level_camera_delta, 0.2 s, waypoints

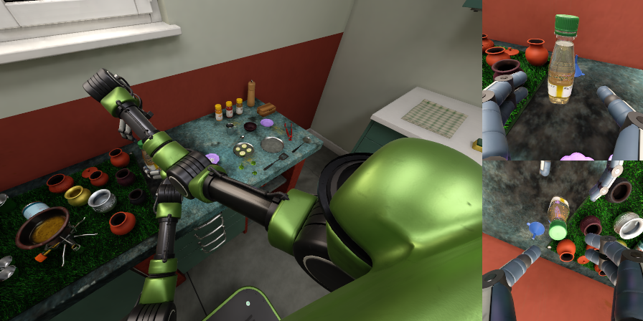R -410 453 570, -23 97 5, -23 0 -97, 59, tips 0 -38 145, 12 38 147, -12 38 147. L -357 593 527, -74 25 63, 65 0 76, 94, tips 0 56 145, 12 -55 147, -12 -55 147. Camera 701, 0 74 68, 100 0 0

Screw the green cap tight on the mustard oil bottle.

R506484495500500500499t500500500i500500500m500500500 L517489485500500500501t500500500i500500500m500500500
